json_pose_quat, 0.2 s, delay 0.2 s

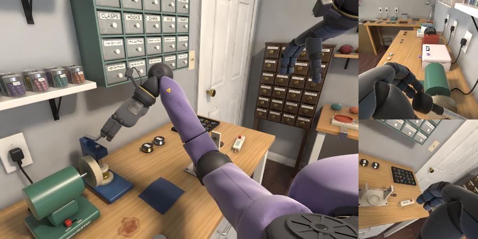R 408 69 1284, 0 0 -100, 100 0 0, 83, tips 17 -11 104, 26 92 107, 7 92 107. L 521 525 1115, 34 51 -79, 91 -39 14, 50, tips 17 -7 106, 26 -73 107, 7 -73 107. Camera -20 408 1377, 90 -12 -41, -14 -99 0
{"right": {"position": [0.408, 0.069, 1.284], "rotation": [0.000, -0.707, -0.707, 0.001], "gripper": 0.083, "thumb": [0.017, -0.011, 0.104], "index": [0.026, 0.092, 0.107], "middle": [0.007, 0.092, 0.107]}, "left": {"position": [0.521, 0.525, 1.115], "rotation": [0.120, -0.777, -0.539, -0.302], "gripper": 0.050, "thumb": [0.017, -0.007, 0.106], "index": [0.026, -0.073, 0.107], "middle": [0.007, -0.073, 0.107]}}

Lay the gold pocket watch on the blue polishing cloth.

{"right": {"position": [0.408, 0.068, 1.284]}, "left": {"position": [0.533, 0.518, 1.045], "rotation": [0.191, -0.788, -0.505, -0.295], "thumb": [0.017, -0.008, 0.106], "index": [0.026, -0.074, 0.106], "middle": [0.007, -0.073, 0.106]}}
